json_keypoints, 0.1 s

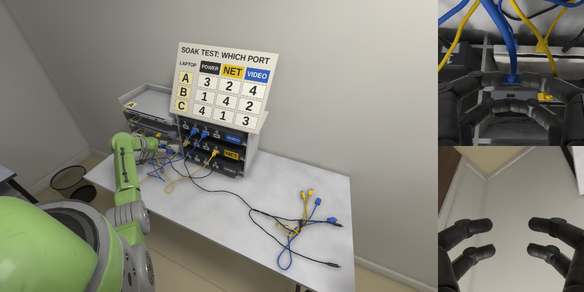R 503 -429 1101, 50 -35 -79, 57 82 0, 40, tips 18 -28 131, 18 28 130, -18 28 131, -18 -28 131. L 640 585 925, 79 0 -61, 0 100 0, 15, tips 19 15 131, 18 -16 130, -18 -6 130, -18 5 130. Base. Head 25 41. Camera 109 36 1540, 68 32 -66, 42 -91 0
{"right": {"points": [442.4, -386.6, 1196.1, 485.4, -453.5, 1101.4, 519.8, -404.4, 1101.4], "thumb": [18.4, -28.1, 130.6], "index": [18.4, 27.8, 130.5], "middle": [-18.4, 27.7, 130.8], "ring": [-18.4, -28.0, 130.5]}, "left": {"points": [545.1, 585.5, 998.7, 640.0, 602.8, 925.4, 640.1, 568.2, 925.4], "thumb": [18.6, 15.1, 130.7], "index": [18.4, -15.5, 130.4], "middle": [-18.4, -5.7, 130.1], "ring": [-18.4, 5.0, 129.7]}, "base": [0.0, 0.0, 0.000], "head": [0.434, 0.721]}

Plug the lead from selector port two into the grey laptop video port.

{"right": {"points": [442.1, -386.4, 1196.2, 485.3, -453.3, 1101.6, 519.6, -404.3, 1101.5], "index": [18.4, 27.9, 130.4], "middle": [-18.4, 27.8, 130.7], "ring": [-18.4, -28.0, 130.4]}, "left": {"points": [547.4, 586.6, 996.2, 645.9, 596.2, 927.5, 645.9, 576.0, 927.7], "thumb": [18.6, 7.7, 127.1], "index": [18.4, -4.5, 125.2], "middle": [-18.4, 3.6, 124.7], "ring": [-18.4, -4.1, 124.3]}, "base": [0.2, 0.0, 0.000], "head": [0.433, 0.722]}
